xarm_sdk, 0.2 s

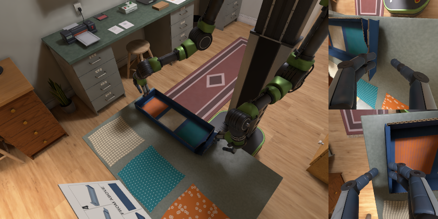R 540 -434 67, 0 1 -100, -5 100 1, 22, tips 0 -20 146, 12 19 146, -12 19 146. L 513 143 83, 2 -44 -90, -5 90 -44, 33, tips 0 26 146, 12 -24 146, -12 -25 147. Base. Camera 1009 342 950, -40 -50 -77, -72 69 -7
right.set_servo_cartesian([539.9, -434.0, 66.8, 179.5, 0.0, -177.1])
right.set_gripper_position(146)
right.move_thumb(0.0, -19.8, 145.8)
right.move_index(11.5, 18.9, 146.5)
right.move_middle(-11.5, 18.9, 146.4)
left.set_servo_cartesian([512.5, 142.8, 83.2, -154.1, -0.1, -177.1])
left.set_gripper_position(224)
left.move_thumb(0.0, 25.7, 145.5)
left.move_index(11.5, -24.4, 146.4)
left.move_middle(-11.5, -24.6, 146.6)
base.move(0.0, 0.0, 0.0)

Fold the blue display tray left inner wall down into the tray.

right.set_servo_cartesian([539.0, -432.7, 53.9, 180.0, -0.1, -177.3])
right.set_gripper_position(207)
right.move_thumb(0.0, -19.7, 145.8)
right.move_index(11.5, 26.2, 149.9)
right.move_middle(-11.5, 29.9, 149.6)
left.set_servo_cartesian([513.7, 140.2, 65.0, -153.9, 0.0, -177.0])
left.set_gripper_position(227)
left.move_thumb(0.0, 26.0, 145.6)
left.move_index(11.5, -24.8, 146.5)
left.move_middle(-11.5, -25.4, 147.2)
base.move(-0.1, 0.0, 0.0)
